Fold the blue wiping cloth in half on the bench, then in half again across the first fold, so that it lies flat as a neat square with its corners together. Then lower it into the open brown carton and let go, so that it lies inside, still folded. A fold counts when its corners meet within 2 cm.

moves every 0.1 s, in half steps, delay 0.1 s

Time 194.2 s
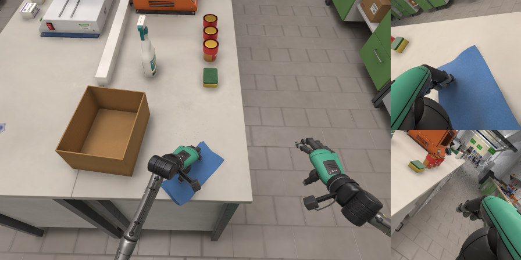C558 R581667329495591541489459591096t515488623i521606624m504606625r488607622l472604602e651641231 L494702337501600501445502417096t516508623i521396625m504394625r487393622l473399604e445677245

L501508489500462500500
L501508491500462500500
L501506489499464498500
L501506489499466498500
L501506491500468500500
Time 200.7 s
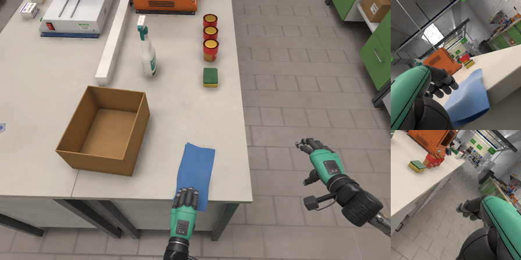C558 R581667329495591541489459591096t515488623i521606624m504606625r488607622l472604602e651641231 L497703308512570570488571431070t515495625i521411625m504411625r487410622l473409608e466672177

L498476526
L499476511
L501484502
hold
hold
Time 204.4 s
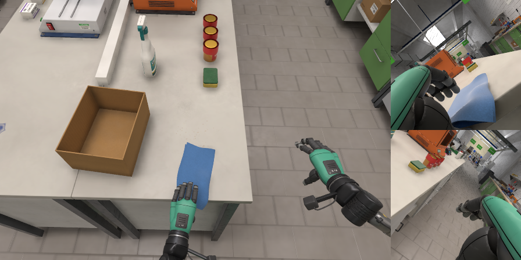C558 R581667329495591541489459591096t515488623i521606624m504606625r488607622l472604602e651641231 L496700311512570571488572432057t515491625i521420625m504419625r488418622l473419609e463675180

L498504494t500496500i500505500m500505500r500505500l500504500
L498504494t500496500i500505500m500505500r500505500l500504500
L498504494t500496500i500505500m500505500r500505500l500504500
L500504494t500495500i500505500m500505500r500505500l500504500
L500504494t500495500i500505500m500505500r500505500l500504500
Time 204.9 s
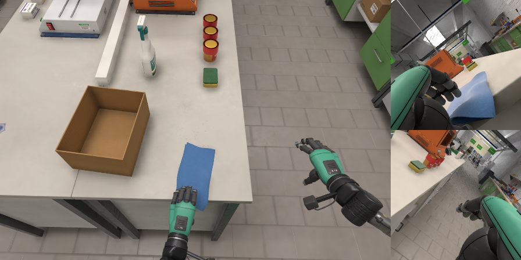C558 R581667329495591541489459591096t515488623i521606624m504606625r488607622l472604602e651641231 L496701310512570571488572432044t515486625i521428625m504427625r488426622l473425609e464674179

L498504494t500494500i500505500m500505500r500505500l500505500
L498502494t500494500i500505500m500505500r500505500l500505500
L498502494t500494500i500505500m500505500r500505500l500505500
L498504494t500494500i500505500m500505500r500505500l500505500
Lt499494500i500505500m500505500r500505500l500505500
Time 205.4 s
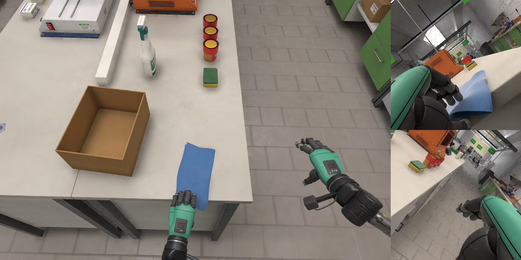C558 R581667329495591541489459591096t515488623i521606624m504606625r488607622l472604602e651641231 L495702308512570571488572432027t516478625i521436625m504435625r488434622l473433609e466673177

Lt499493500i500505500m500505500r500505500l500505500
Lt500493500i500505500m500505500r500505500l500505500
Lt500493500i500505500m500505500r500505500l500505500
Lt500493500i500505500m500505500r500505500l500505500
Lt500493500i500506500m500505500r500505500l500505500
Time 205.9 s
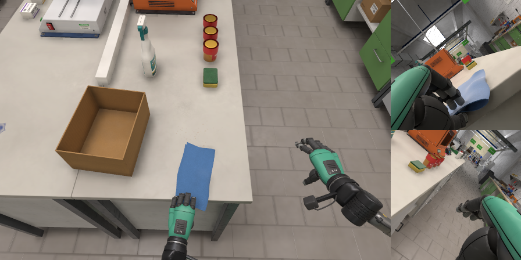C558 R581667329495591541489459591096t515488623i521606624m504606625r488607622l472604602e651641231 L495702308512570571488572431009t515468625i521444626m504443626r488442622l473441609e466673177

Lt500493500i500506500m500506500r500506500l500505500
Lt500492499i500507498m500507499r500506500l500506500
Lt500492499i500507498m500508499r500506500l500505500
Lt500489497m500504498
L500504500t501484495i499507497m500505497
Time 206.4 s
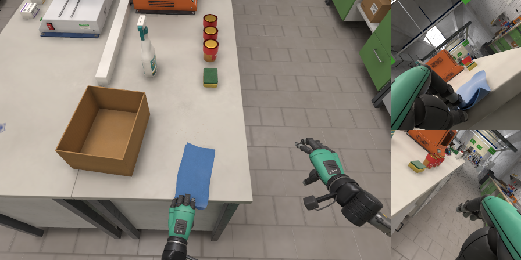C558 R581667329495591541489459591096t515488623i521606624m504606625r488607622l472604602e651641231 L495702308513569571488572432003t515466627i521449626m504447627r487450623l472449610e466673177

L499496504496500499500t501479493i498510496m500506496
L501486508490500501500
L501474516484500503500m501506497e415508542
L504464524480500503500t502482494i500511496e398510567
L507454532475498502500r500501499e399510594
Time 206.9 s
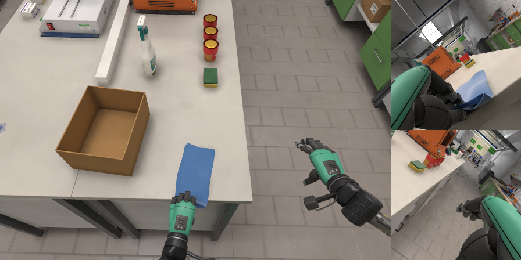C558 R581667329495591541489459591096t515488623i521606624m504606625r488607622l472604602e651641231 L496699309511574566487567427000t514463626i520448626m503448626r487452622l472451609e456674181

L507450538470498504500e418514613
L507450544466500505500
L509452545464502506500
L509454544466500505500
L507462540470500504500
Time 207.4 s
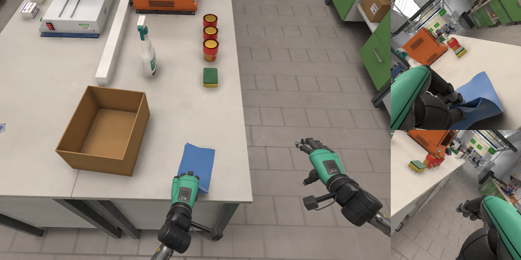C558 R581667329495591541489459591096t515488623i521606624m504606625r488607622l472604602e651641231 L497687319507590543484543411000t514462626i522449626m504448626r487453621l472451609e438678212

L507470533476500504500
L507478525482500502500
L503486514490500501500
hold
hold
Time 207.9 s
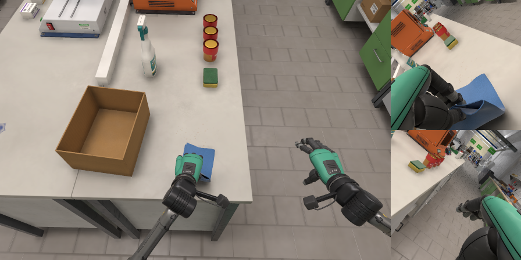C558 R581667329495591541489459591096t515488623i521606624m504606625r488607622l472604602e651641231 L498681326504597524483524404000t514462626i522449626m504448626r487453621l472451609e443679234

hold
L500500500
hold
hold
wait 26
L502500512494500500500
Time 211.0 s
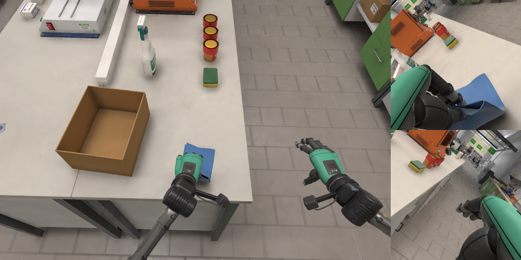C558 R581667329495591541489459591096t515488623i521606624m504606625r488607622l472604602e651641231 L498681326504597524483524404000t514462626i522449626m504448626r487453621l472451609e443679234

L505500526486502503500
L507502538480502503500
L508504548474502505500
L509508558472502505500
L512512566470502506500
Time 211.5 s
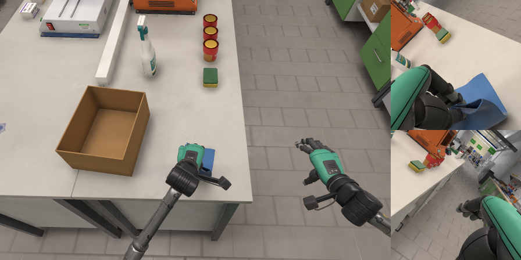C558 R581667329495591541489459591096t515488623i521606624m504606625r488607622l472604602e651641231 L500682333502600510482510402000t514462626i522449626m504448626r487453621l472451609e448677247

L513522568474502505500
L510532566480502503500
L509540558484502503500
L508542548490502501500
L505540534496500501500
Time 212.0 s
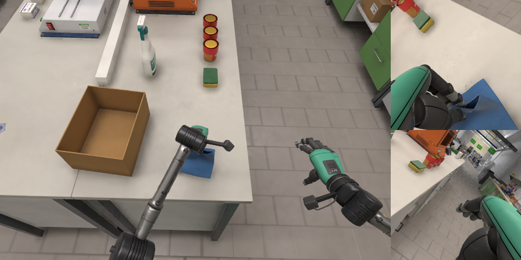C558 R581667329495591541489459591096t515488623i521606624m504606625r488607622l472604602e651641231 L502689350497599486480486403000t514462626i522449626m504448626r487453621l472451609e459669266

L501538523498500501500
L501530515
L502520506
L501510502
hold
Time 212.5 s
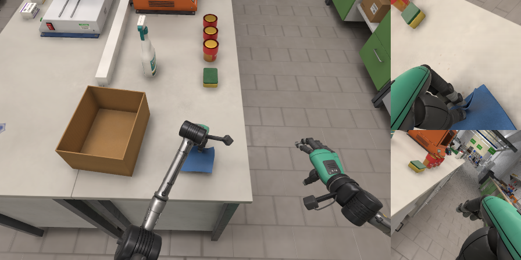C558 R581667329495591541489459591096t515488623i521606624m504606625r488607622l472604602e651641231 L503697356496598483479483404000t514462625i522449626m504447626r487453621l472451609e462667269

hold
hold
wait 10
L503500503500502500500
L506500506500504500500
L504500507
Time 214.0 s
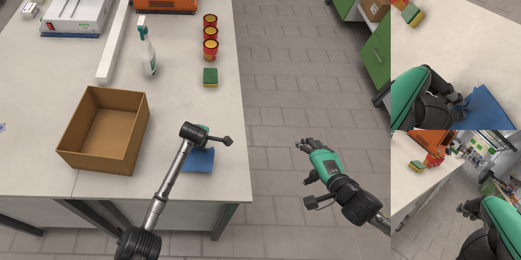C558 R581667329495591541489459591096t515488623i521606624m504606625r488607622l472604602e651641231 L503698356496599483479483404000t514462625i522449626m504447626r487453621l472451609e462667269

hold
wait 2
Li498510496
Lt502489496i498505498m500501498r500495501l499496500
Lt501502498i499493500m500492499r499486501l498487501
Lt501512499i499487499m500486499r500477502l499480501
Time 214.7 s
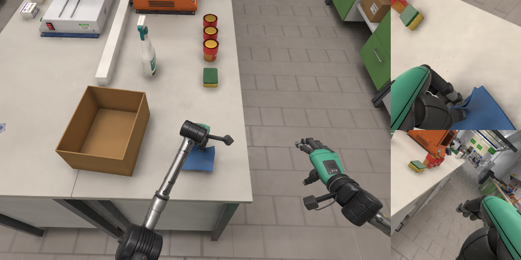C558 R581667329495591541489459591096t515488623i521606624m504606625r488607622l472604602e651641231 L504698357496599483478483404000t514462625i521447626m504446626r487450622l472448609e463667269

Lt501514500i500484500m500485500r501485499l501485500
Li500488499m500491500r501492499l501493499
Li500495500l501496499
Lt500501500
Lr500499500
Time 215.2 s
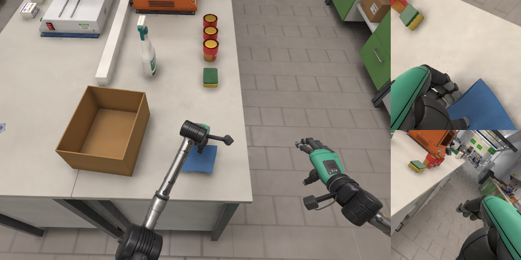C558 R581667329495591541489459591096t515488623i521606624m504606625r488607622l472604602e651641231 L504698357496599483478483404029t515475625i521431625m504431625r488431622l472430609e463667269

hold
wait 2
L505488513t500502500i500498500m500498500r500498500l500498500e498484518
L507474527t500508500i500492500m500492500r500492500l500492500e496468531
L503454527t500513500i500487500m500487500r500489500l501488500e498468530
L499442511504500499500t500516500i500484500m500484500r500487500l500484499e497480516
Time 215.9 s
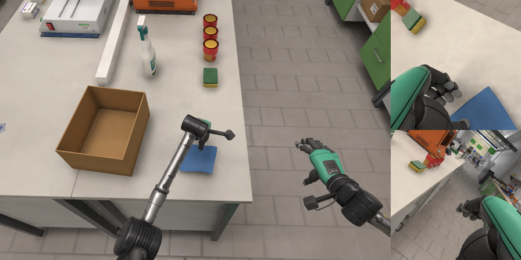C558 R581667329495591541489459591096t515488623i521606624m504606625r488607622l472604602e651641231 L505694361496599483478483404039t515480625i521426626m504426625r488425622l472423610e462663273

L495442479514498497500t500517500i500483500m500483500r500485500l500485498e475510483
L487448450524494496500t500518500i500483500m500483500r500483499l500486496
L482462436528492495500t500517499i500486500m500483500r500482499l500487494
L483472438526494495500t500513498i500491499m500487500r500489500l500491495
L486482448520496495500i500494498r500494500l500494497
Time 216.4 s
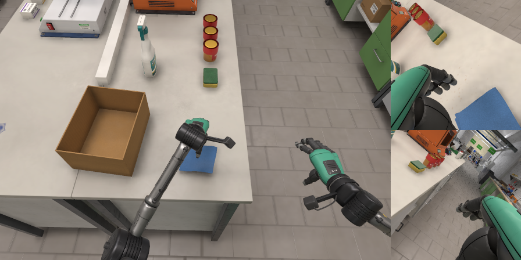C558 R581667329495591541489459591096t515488623i521606624m504606625r488607622l472604602e651641231 L502681352500600502482501402095t515508624i521399626m504398626r487399621l472400605e455667266

L490488459516496497500i500496499r500495500
L494492470512496498500
L495496479508498499500r500498500
L496498489
hold
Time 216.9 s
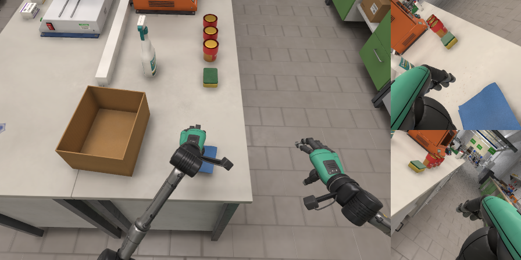C558 R581667329495591541489459591096t515488623i521606624m504606625r488607622l472604602e651641231 L500678344502599514484514402096t515512623i521394624m504393626r487393622l472396603e447673255

L500500500
hold
hold
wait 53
L500512483492498501500
L501528466484496501500
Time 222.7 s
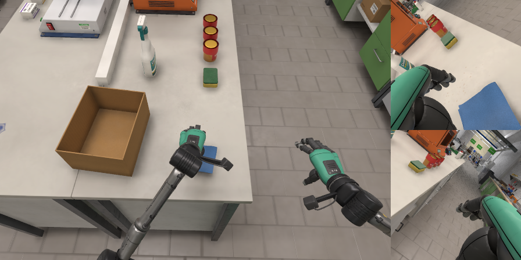C558 R581667329495591541489459591096t515488623i521606624m504606625r488607622l472604602e651641231 L500678344502599514484514402096t515512623i521394624m504393626r487393622l472396603e447673255

L502544455480496503500
L503554453478496503500
L502556461482496502500
L500552475487498500500
L499542485492500501500
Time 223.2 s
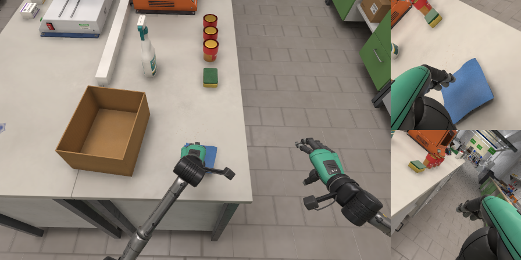C558 R581667329495591541489459591096t515488623i521606624m504606625r488607622l472604602e651641231 L500690332499600497488497401096t515512623i521394624m504393625r487393622l472396603e448675250

L500530494496500501500
L499516498
hold
hold
hold
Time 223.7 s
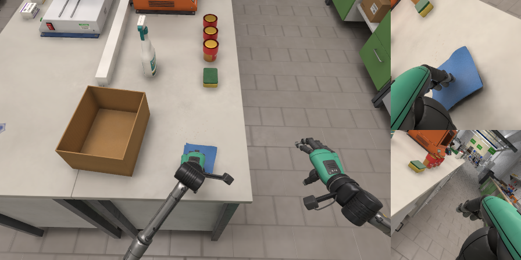C558 R581667329495591541489459591096t515488623i521606624m504606625r488607622l472604602e651641231 L500697330499600493488493401096t515512623i521394624m504393625r487393622l472396603e447677247

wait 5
L500502500
L500506500
L500510500
L500512500
L500512500
L500512500
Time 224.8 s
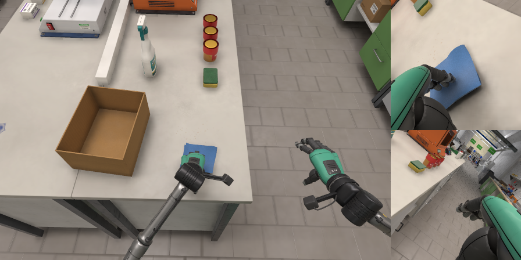C558 R581667329495591541489459591096t515488623i521606624m504606625r488607622l472604602e651641231 L500700330499600493488493401096t515512623i521394624m504393625r487393622l472396603e447677247

L500510500
L499512498
L500498500
Lm501501500
hold
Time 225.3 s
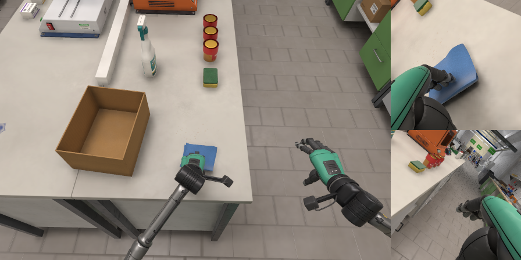C558 R581667328495591541489459591096t515488623i521606624m504606625r488607622l472604602e651641231 L500700330499600494488494401096t515512623i521394624m504393625r487393622l472396603e447677246

hold
hold
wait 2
Lm500500501
L499504498
L499506496
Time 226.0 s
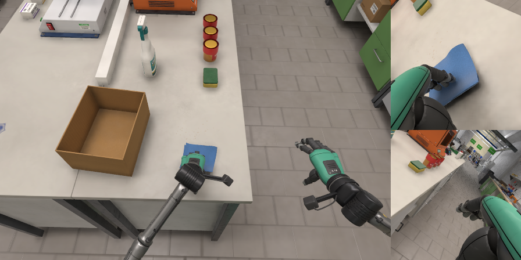C558 R581667329495591541489459591096t515488623i521606624m504606625r488607622l472604602e651641231 L500700330499600493488493401096t515512623i521394624m504394625r487393622l472396603e447677246

L498506488500498500500
L497504478500496500500
L495504466500496500500
L493504456500496500500m500504501
L492508446506494500500
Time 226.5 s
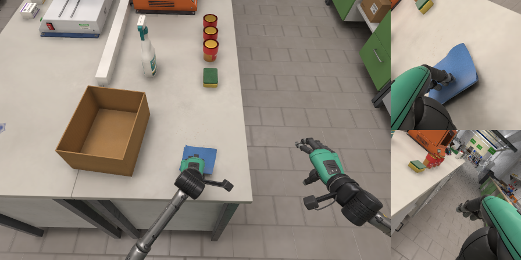C558 R581667329495591541489459591096t515488623i521606624m504606625r488607622l472604602e651641231 L500701326499600495490495401096t515512623i521394624m504391625r487393622l472396603e446678242

L492512439515492499500m500505501
L491516436519492500500
L491516436521494499500m500505500
L491514437519494500500m500505500
L493514441513494500500
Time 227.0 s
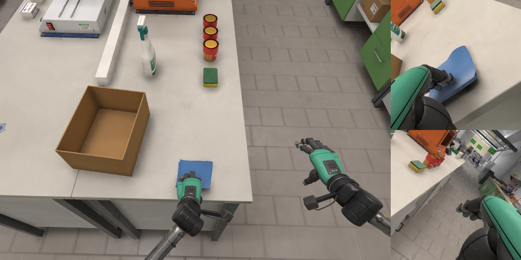C558 R581667329495591541489459591096t515488623i521606624m504606625r488607622l472604602e651641231 L498703311500599510497510401096t515512623i521394624m504393625r487393622l472396603e438678223

L494514451509494501500
L495512461506494500500
L497510472
L497510480500498500500m499505502
L498510488m499506502
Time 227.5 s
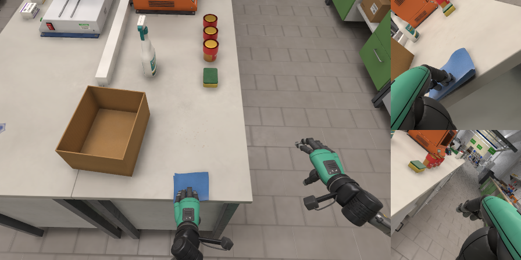C558 R581667329495591541489459591096t515488623i521606624m504606625r488607622l472604602e651641231 L496705300500598521501521402096t515512623i521394624m504392624r487393622l472396603e434675208

L497506492
L499500496m499508502
L499494498
L500490500m500508501
L501490502
